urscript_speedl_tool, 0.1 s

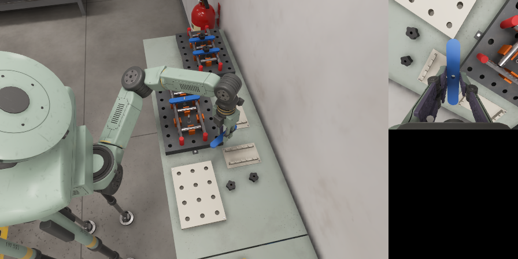R 112 871 551, 4 100 -4, -69 6 72, 24. Base. Camera 1006, 0 84 55, 100 0 0

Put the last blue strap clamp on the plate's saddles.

speedl(in_tool([0.032, 0.220, -0.023, 0.01, 0.07, 0.75]), a=5)
rq_move(255)
set_base([0.000, 0.000, 0.00])
